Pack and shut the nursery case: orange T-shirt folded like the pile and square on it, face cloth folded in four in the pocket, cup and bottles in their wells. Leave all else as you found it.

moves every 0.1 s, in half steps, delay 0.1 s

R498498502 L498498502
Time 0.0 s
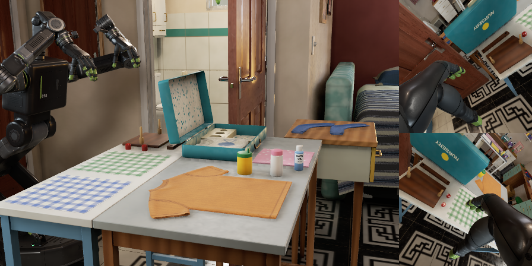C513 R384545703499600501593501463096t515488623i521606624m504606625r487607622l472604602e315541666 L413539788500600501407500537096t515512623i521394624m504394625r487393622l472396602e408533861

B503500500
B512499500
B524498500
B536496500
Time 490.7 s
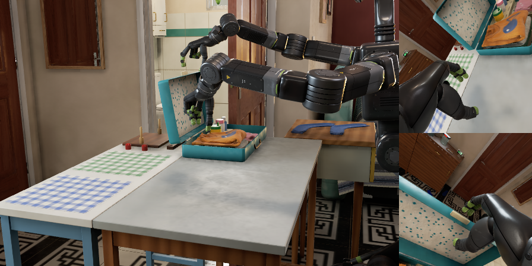C513 R494536708476597508409475533062t515508624i524585625m507585625r490540566l479539560e601518718 L503573591495599509544511411067t515494624i523412626m506412625r490460566l479461559e579539525

R479516510
R487518508
R496518504
R502520502
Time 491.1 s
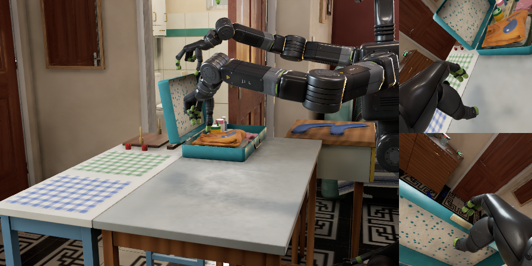C513 R490540710475596508409474533062t515508624i524585625m507585625r490540566l479539560e600520715 L503573591495599509544511411067t515494624i523412626m506412625r490460566l479461559e579539525

R504520502
R502520502
hold
hold
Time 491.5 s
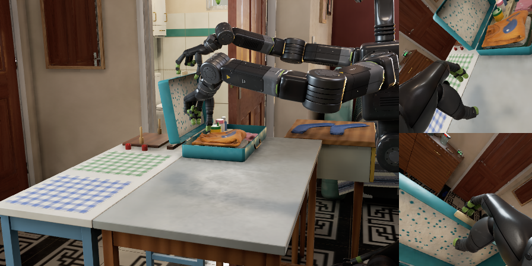C513 R490544710475596508409473533062t515508624i524585625m507585625r490540566l479539560e600523717 L503573591495599509544511411067t515494624i523412626m506412625r490460566l479461559e579539525

R504498502
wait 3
R508498501
R514496498502500500500
R516496498
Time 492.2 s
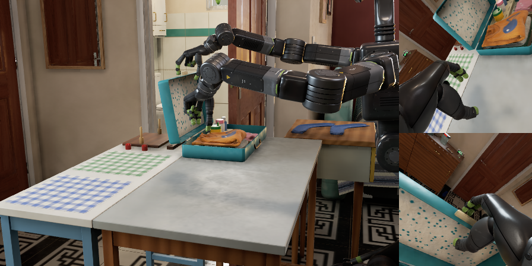C513 R490544710475596508409473533062t515508624i524585625m507585625r490540566l479539560e600523718 L503573591495599509544511411067t515494624i523412626m506412625r490460566l479461559e579539525

R515496494502500498500
R517496494500500496500
R517494494498500496500
R520492498498500496500
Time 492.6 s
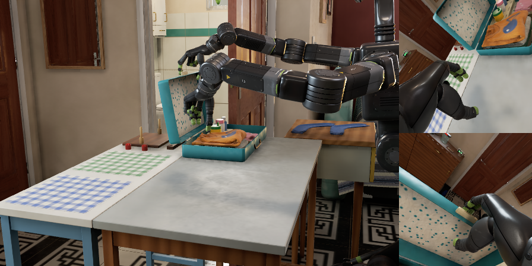C513 R493544708476597509409475533062t515508624i524585625m507585625r490540566l479539560e601523720 L503573591495599509544511411067t515494624i523412626m506412625r490460566l479461559e579539525

R520490496497500494500i499500500
R520488496497500492500
R518488496497500492500t500501500
R518490496497500492500i500499500m499499500e501484494
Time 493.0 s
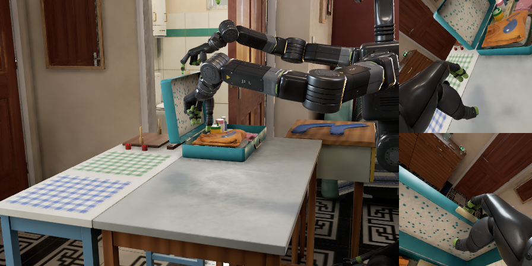C513 R496543708480598508408478533062t515508624i524585625m507585625r490540566l479539560e602522721 L503573591495599509544511411067t515494624i523412626m506412625r490460566l479461559e579539525

R519490494497500490500t500502500i500498500m499498500
R521488494497500490500t500504500
R522492496497500492500t500508500i500497500m500496500r500500498l500500498
R518490496497500492500t501512499i500495500m500495499r500500497l501500497
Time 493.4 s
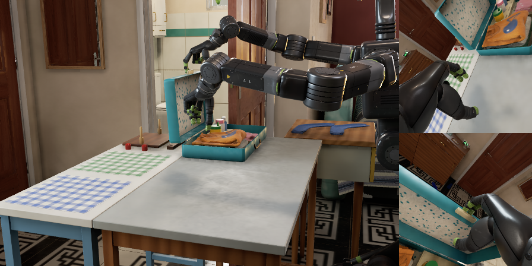C513 R500541706487599505407486534058t515511624i523584625m506584625r490540566l479539560e602519720 L503573591495599509544511411067t515494624i523412626m506412625r490460566l479461559e580538525

R518492498497500492500t500506500i500497500m500497500
R516494496497500494500t500506500i500497500m500497500r500500497l501501497
R516494498497500494500t500499500i500500499m501500500r500500497
R514494498497500494500t500502500i500499500m500498500l500500498
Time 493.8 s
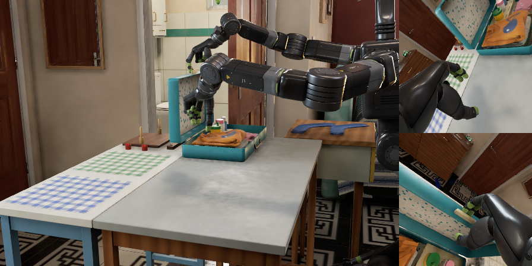C513 R503540705491600504406490534046t515520624i523580625m506581625r490540562l479540556e602518720 L503573591495599509544511411067t515494624i523412626m506412625r490460566l479461559e580538525

R514494498t500502499i500499500r500500497l500500498
Rt500509499i500492500m500492499l500500498
Rt500496500i500497500m500497500r500500502l500500502
Rl500499503
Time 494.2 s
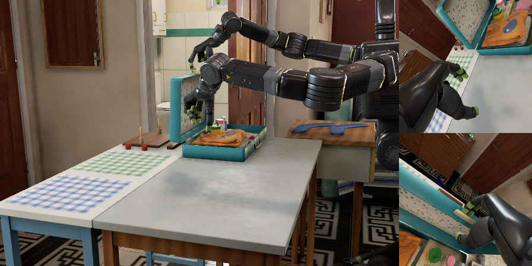C513 R504539705493600503406493534038t515524623i523577625m506577625r490540559l479540554e603518721 L503573591495599509544511411067t515494624i523412626m506412625r490460566l479461559e580538525

hold
Rr500500502l500500502
R502498502500500498500t500500501r500500504l500500503
R500496502498500496500t500505500i500498500m500498500r500500503l500500502
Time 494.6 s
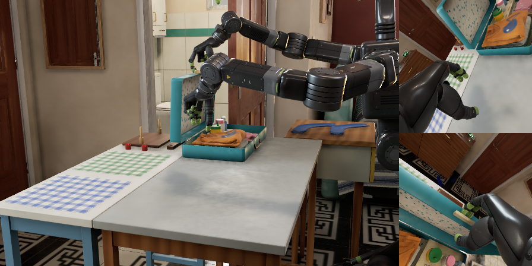C513 R504539705493600503406493534045t515517624i523577625m506577625r491540563l478539557e602517720 L503573591495599509544511411067t515494624i523412626m506412625r490460566l479461559e580538525

R498496500498500496500t500502500r500500503l500500502
R498494500t500505500i500495500m500496500
Rt500509500i500491500m500491500
R502496502t500501500i500499500m500500501
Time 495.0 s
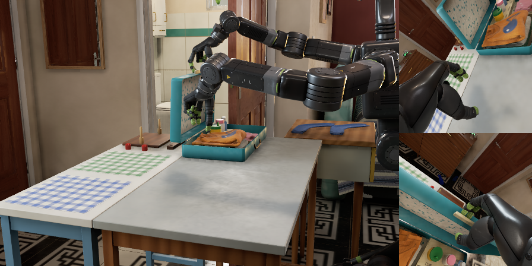C513 R504539705496600502406496534040t515520624i523575625m506575625r491540566l478539559e602517718 L503573591495599509544511411067t515494624i523412626m506412625r490460566l479461559e580538525

R504498502500500502500t500505499i500498500m500498500r500501498l501500499
R506498501500500504500t500508498i500496499m500496499r500500497l501500497
R510498501501500506500t500508499
R514500498503500508500t500498501i500499500m500498500r500500501l500500501
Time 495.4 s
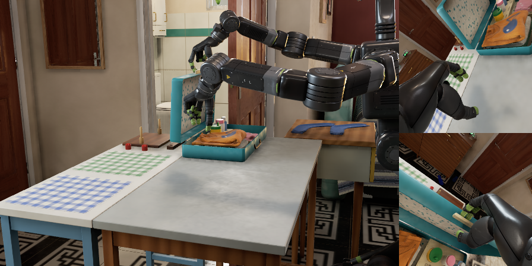C513 R504539705494600502406494534025t515529623i524569625m506569625r491540564l479539558e602517720 L503573591495599509544511411067t515494624i523412626m506412625r490460566l479461559e580538525

R520500496503500510500t500500502i500496501m500496501
R525500493503500512500t500500501i500492501
R529502493503500512500t500504500i500495500m500495500
R531504490506500513500t500505500i500495500m500494500
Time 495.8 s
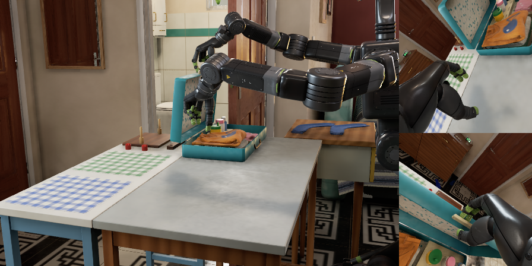C513 R507539703487599504407486534019t515530625i524563626m506565626r491540566l479539559e606520728 L503573591495599509544511411067t515494624i523412626m506412625r490460566l479461559e580538525

R533506488506500515500t500504499i500499499m500498499e520510538
R537508486506500517500t500507498i499496499m500498499r499500497l500500498
R541508487506500517500t500506497m500499498l501500497
R543506485506500517500t500506498i499496499m500497499r500500497
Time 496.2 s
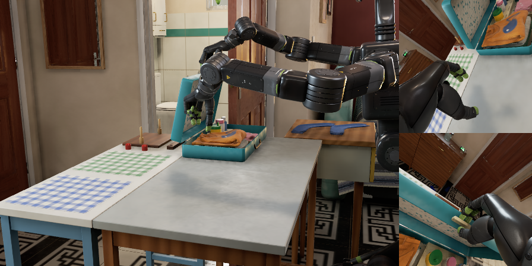C513 R513541701476597509409474533010t515536623i523560625m506561625r490540564l479539559e610523736 L503573591495599509544511411067t515494624i523412626m506412625r490460566l479461559e579539525

R547510485506500517500i500497499r500500497l501501497
R547514485506500517500
R547516485506500519500r500500497l500500498
R549520484508500519500r500500497l500500498
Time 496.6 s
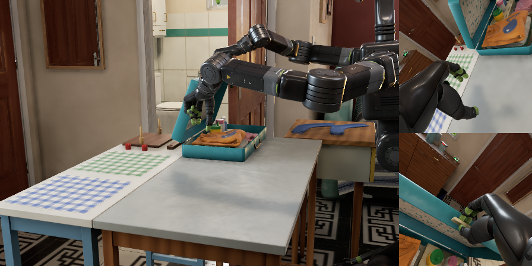C513 R520543698465593513413463532006t515538622i523559625m506559624r490540561l479540555e614526741 L503573591495599509544511411067t515494624i523412626m506412625r490460566l479461559e579539525

R549522484508500519500l500500498e518518520
R545524485506500519500t501503500r500501497l500501498
R543524485506500519500l500501498
R543528487508500519500t501504499
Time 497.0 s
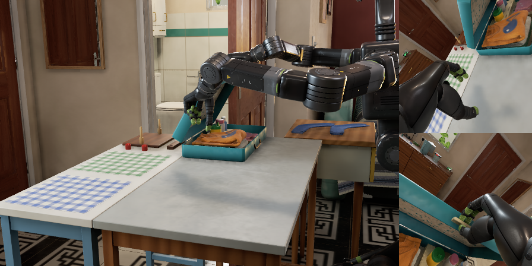C513 R530547695450585518420447529006t515538623i523558625m506559624r490541558l478541553e618531746 L503573591495599509544511411067t515494624i523412626m506412625r490460566l479461559e580538525

R541528489508500519500i500497500m500498500r500501499
R541530489508500519500l500501499
R539530489506500519500r499502499e506524503
R535532488506500517500t500503499
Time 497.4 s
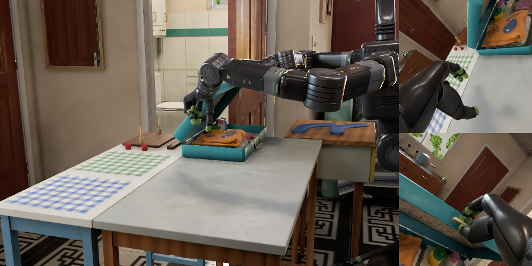C513 R538553692439576522428435526005t516538623i524558625m506559624r490542556l478542551e620537747 L503573591495599509544511411067t515494624i523412626m506412625r490460566l479461559e579538525

R529530489506500517500t500502500i500498500m500499500r500501501l501499501
R527528489506500515500t500501500i500499500m500501500r500499502l501499502
R525528491506500515500t501500500r500499503l501499503
R521526494506502513500t501500500i500500499r500499503l500499503
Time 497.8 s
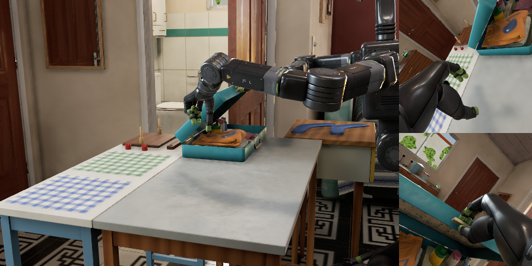C513 R543558690430567525437426523006t515537623i524558626m506559625r490542558l479541552e621543747 L503573591495599509544511411067t515494624i523412626m506412625r490460566l479461559e579538525

R519526494505502511500t501499500r500499503l500499503
R518522496505500509500r500499503l500499503
R514518498505500509500r500499503
R510514499503500508500t500503500i499498500m500499500r500500501e498508496
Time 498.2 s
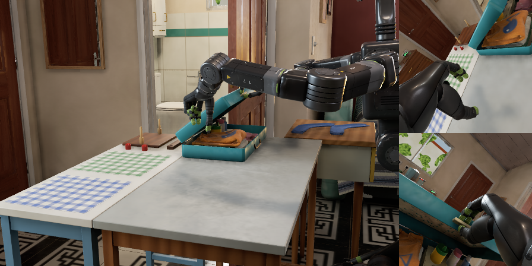C513 R547563689425560527443420521008t516536623i524558625m506559624r490541561l478540556e621548746 L503573591495599509544511411067t515494624i523412626m506412625r490460566l479461559e579538525

R508510499t500506499i499497500m500498500r500501498l501501498
Ri499497499m500497499r500500497
Rt501504499i500497499r500500497
Rt500503499m500499499r500501498l500500498
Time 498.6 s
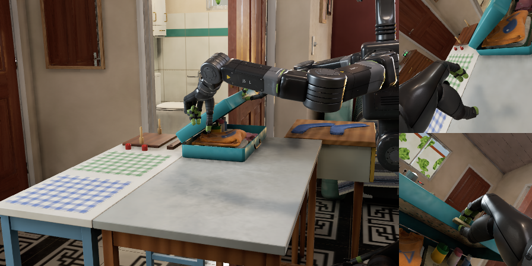C513 R548565688423558527445419520005t515538624i523557625m506558624r490541560l479541555e621548746 L503573591495599509544511411067t515494624i523412626m506412625r490460566l479461559e579538525

Rt500501500i500498500m500500501r500501499l500500499
R500500504500500502500i500499500r500500501
R500496504502502504500t500501500m500499500r500499501l500500501
R500494504505502506500t500501500i500500499m500500499
R500492504503502508500t500499500i500501500m500501499
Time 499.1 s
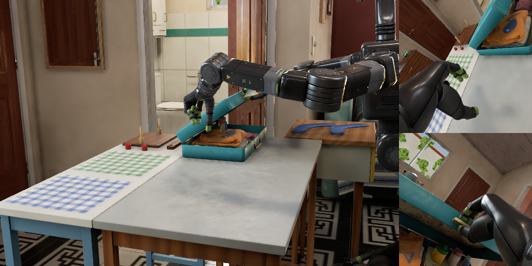C513 R548564688423557528446418520006t516537624i524558625m506558625r490541560l478541554e621548746 L503573591495599509544511411067t515494624i523412626m506412625r490460566l479461559e579538525

R502494504503500506500t500501500i500499500m500500499
R504498502503500506500t500500499i500501500m500501500
R506500501t499499499i500502500m500502500
R508504499500500504500t499491500i500509500m500508501r500500501l501500501
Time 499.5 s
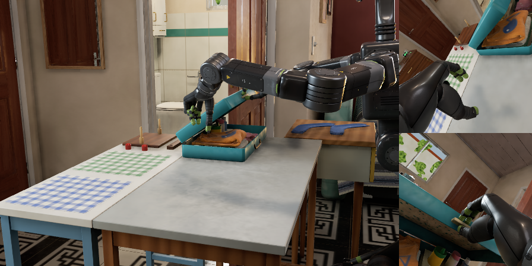C513 R548564688421553530450415518008t516536624i524558625m506559624r490541560l478541554e621549746 L503573591495599509544511411067t515494624i523412626m506412625r490460566l479461559e579538525

R510506499t499482500i500514500m500514501r500500502l501499503
R510508499t499475499i500518500m500518501l501498503
R508510499t500472498i500517500m500518500r500500502l500499503
R508510499t500478497m500511500r500500502
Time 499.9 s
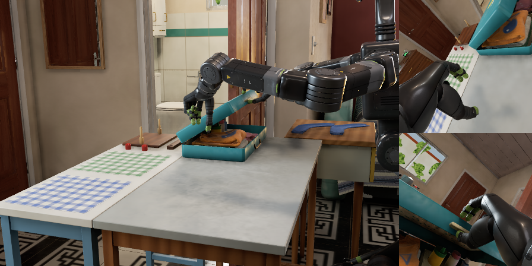C513 R550565688420552530451415518044t515516624i524574625m507575625r490541562l479539557e621550746 L503573591495599509544511411067t515494624i523412626m506412625r490460566l479461559e579538525

R508510499t500486498i500506500l500500502
R508508499t501495499r500500502
R508508497t500502500r500500502
R508508497t500506501e496500496
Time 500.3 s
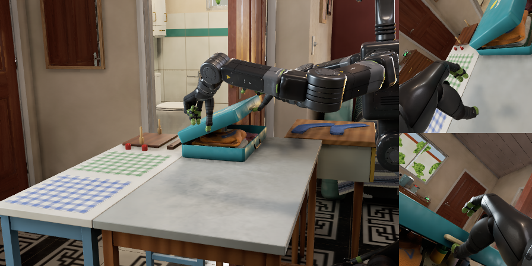C513 R551568688420552530451415518071t515497621i524583625m507583625r490541564l479539559e621552745 L503573591495599509544511411067t515494624i523412626m506412625r490460566l479461559e579538525

R508510499t500509501
R506508499t500510501
R506510499t500509500
R506510501t500506500
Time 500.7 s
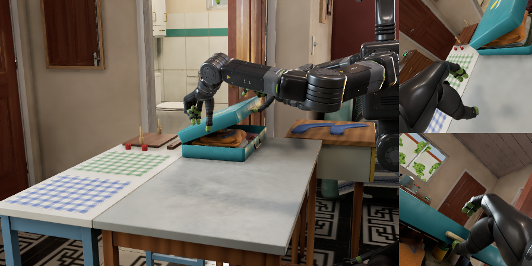C513 R552570687420552530451415518061t515507623i524583625m507583625r490541565l479539559e621553745 L503573591495599509544511411067t515494624i523412626m506412625r490460566l479461559e579538525

R508510501t500504500
R508510501t500503501
R506510499t500503501
R506510499t500503501
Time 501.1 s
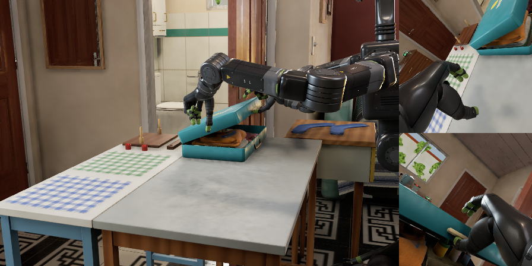C513 R553572687420552530451415518057t515511623i524583625m507583625r490541565l479539559e622555745 L503573591495599509544511411067t515494624i523412626m506412625r490460566l479461559e579538525

R506510501
R506510501
R504510500
R504510500
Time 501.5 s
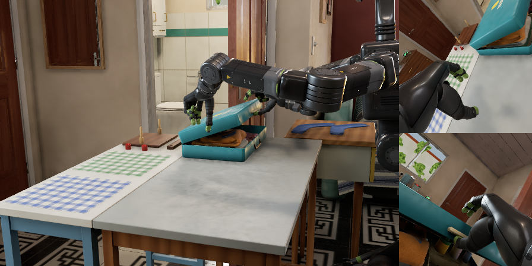C513 R553575687420552530451415518055t515513624i524583625m507583625r490541565l479539559e622556744 L503573591495599509544511411067t515494624i523412626m506412625r490460566l479461559e579538525

R506510499t499500500
R506510499t500500501
R506510499e498500496
R504508500t500500501
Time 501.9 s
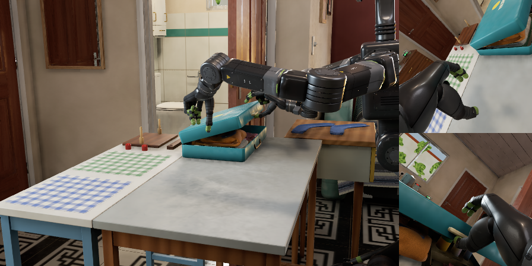C513 R554577686420552530451415518056t515512624i524583625m507583625r490541565l479539559e622557744 L503573591495599509544511411067t515494624i523412626m506412625r490460566l479461559e579539525

R504508502
R504510502
R504510502
R504510502t500500499
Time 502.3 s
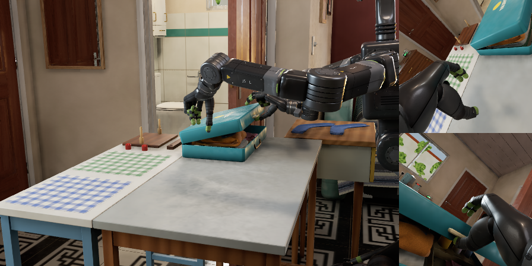C513 R554579686420552530451415518057t515511625i524583625m507583625r490541565l479539559e622558743 L503573591495599509544511411067t515494624i523412626m506412625r490460566l479461559e579538525

R504510502
R504510502
R506508501e506516499
R506510499t500501500e510520499
